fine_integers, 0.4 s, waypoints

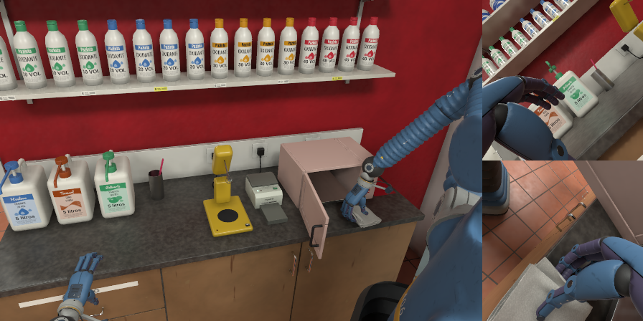R 287 -711 891, -24 -26 -94, 64 68 -35, 46, tips 15 11 144, 23 72 142, 6 72 142, -11 72 138. L 938 119 925, 42 -64 -65, -35 54 -76, 116, tips 15 27 139, 23 -111 142, 6 -111 142, -10 -112 137. Camera 176 569 1821, 42 -76 -50, -87 -49 3
28679,-71135,89064,-10951,-27628,4992,4629,1458,1099,14434,2287,7217,14225,633,7240,14215,-1063,7249,13756,93814,11912,92534,-7521,25428,-11791,11620,1518,2684,13881,2303,-11088,14217,602,-11090,14208,-1048,-11160,13743

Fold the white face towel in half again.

28151,-71696,89398,-11167,-28263,3249,4634,1457,1098,14437,2286,7182,14226,630,7244,14211,-1060,7253,13752,93715,11907,92625,-7520,25424,-11779,11620,1519,2680,13883,2303,-11090,14217,603,-11087,14208,-1047,-11157,13744
